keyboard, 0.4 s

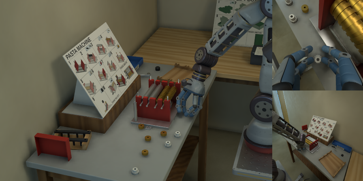R 172 949 1598, -37 88 -29, -63 -1 77, 23, tips 19 -20 147, 18 19 146, -18 18 145, -18 -19 146. Base. Camera 976, -2 46 89, 100 5 0

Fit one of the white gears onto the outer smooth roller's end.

> x2 thumb 0 3 0 index 0 -4 0 middle 0 -3 0 ring 0 4 0
